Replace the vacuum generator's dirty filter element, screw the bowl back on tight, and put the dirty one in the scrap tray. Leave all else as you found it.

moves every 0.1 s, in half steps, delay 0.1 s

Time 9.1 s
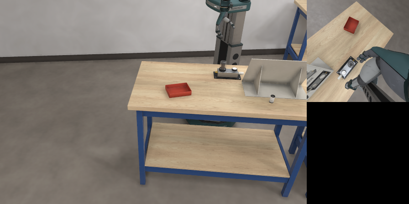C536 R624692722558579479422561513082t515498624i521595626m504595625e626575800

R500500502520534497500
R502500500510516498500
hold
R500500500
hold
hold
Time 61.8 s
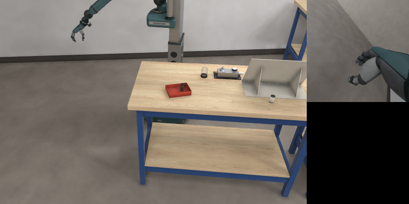C536 R333750825500600500405500468050t515514625i521579626m504580625e433655862

B509500507
B513500510
B516500513
B520500516
B523501519
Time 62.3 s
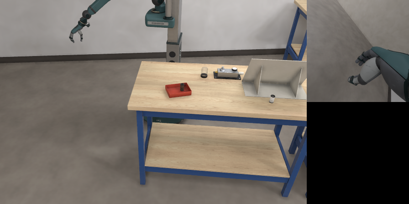C536 R329750820500600500406500465050t515514625i521579626m504580625e426655860

B527501522
R500500498500500500500 B530501523
B534501525
B537501528
B540501531
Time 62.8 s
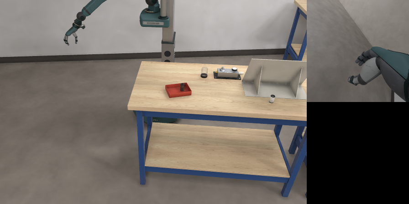C536 R320750805500600500410500457050t515514625i521579626m504580625e412655853

B543502534
R502500500 B546502536
B549502537
B552502539
B555502542
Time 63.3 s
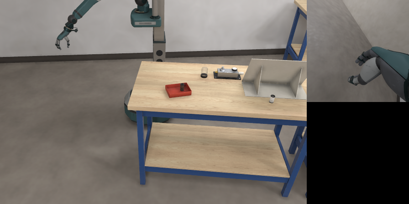C536 R308750781500600500417500445050t515514625i521579626m504580625e392655841

B557502544
B559503546
B561503548
R500500498 B564503549
B566503550
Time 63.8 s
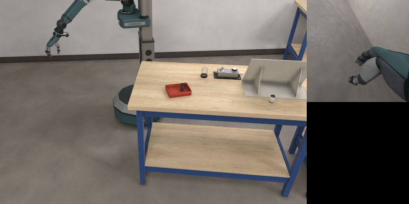C536 R298750749500600500428500431050t515514625i521579626m504580625e370655823

B567503552
R502500500 B569504554
B570504555
B571504554
B573504556
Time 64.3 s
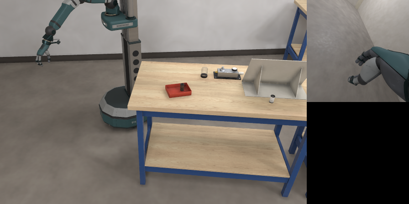C536 R293750710500600500443500418050t515514625i521579626m504580625e348655796

B574504557
B574504557
B575505558
B576505559
R502500500 B576505557
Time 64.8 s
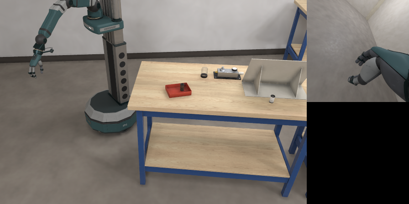C536 R297750667500600500463500407050t515514625i521579626m504580625e332655763

B575505557
B576505558
B576505557
B576504557
B574504555
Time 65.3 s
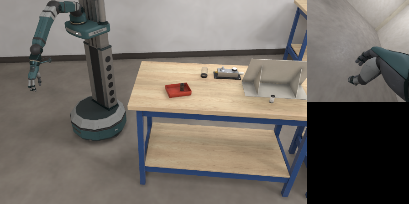C536 R311750625500600500485500401050t515514625i521579626m504580625e323655727

B573504555
B573504555
B572504554
B571504553
B569504552
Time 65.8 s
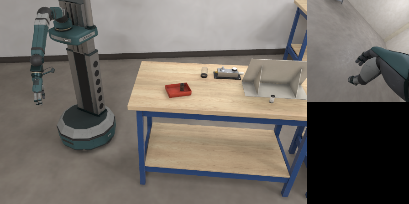C536 R333750589500600500507500400050t515514625i521579626m504580625e322655691

B567503550
B566503548
B564503547
B562503546
B559503544
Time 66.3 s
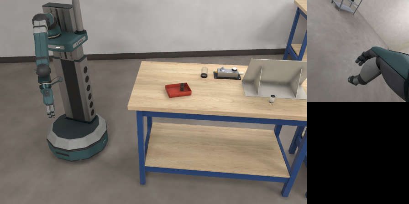C536 R359750561500600500527500404050t515514625i521579626m504580625e328655659

B557502542
B554502540
B552502539
R500500500 B550502537
B547501534
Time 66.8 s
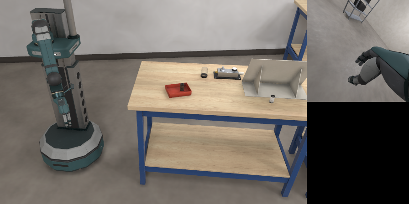C536 R385750542500600500542500409050t515514625i521579626m504580625e338655634

B544501532
B541501530
R500498502 B538501529
B534501526
B531501523
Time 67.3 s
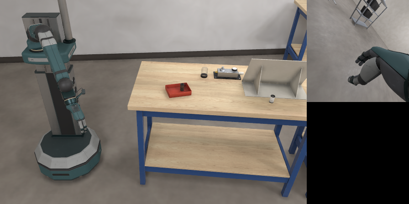C536 R406750530500600500553500415050t515514625i521579626m504580625e347655617

B528500520
B525500517
R498498498 B521500516
B517500514
B514500512
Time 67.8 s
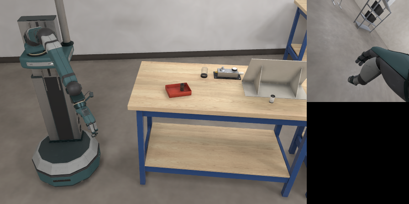C536 R418750524500600500559500419050t515514625i521579626m504580625e353655607

B511500510
B507500507
hold
hold
B500500500
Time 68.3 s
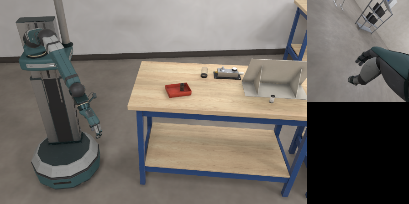C536 R422750523500600500561500420050t515514625i521579626m504580625e355655605

B502500501
B504500503
B508500506
B512500509
B516500511
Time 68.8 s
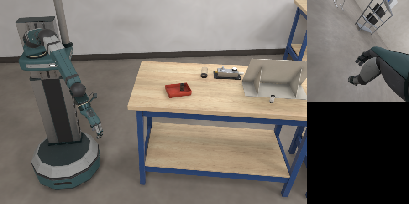C536 R425750522500600500562500421050t515514625i521579626m504580625e357655603

B520500513
B524500515
B527500518
B531501521
B535501524
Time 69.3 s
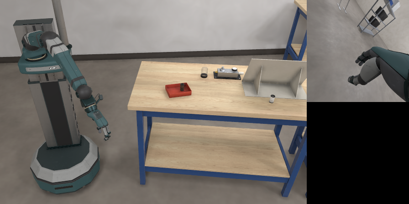C536 R436750517500600500566500425050t515514625i521579626m504580625e364655593

R502500502 B538501526
B541501528
B545501531
B548501533
B550502536
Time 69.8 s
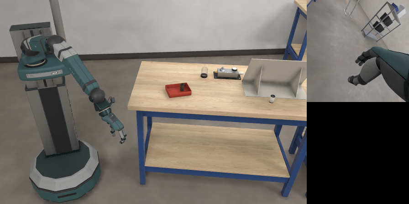C536 R457750511500600500574500433050t515514625i521579626m504580625e378655577

B554502539
B557502539
B558502540
B561502544
B563503545
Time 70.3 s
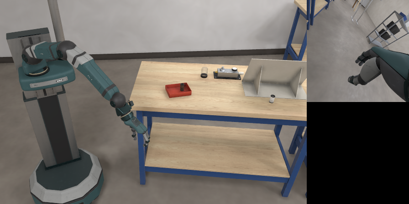C536 R487750506500600500583500445050t515514625i521579626m504580625e399655559

B566503547
B567503546
B569503547
R500500502 B571503550
B572504551
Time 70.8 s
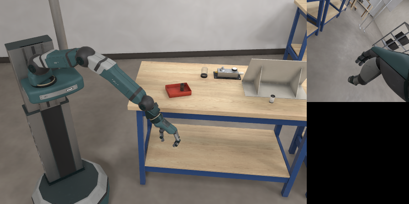C536 R524750506500600500592500461050t515514625i521579626m504580625e428655542

B573504552
B574504551
B575504551
B575504552
B575504552
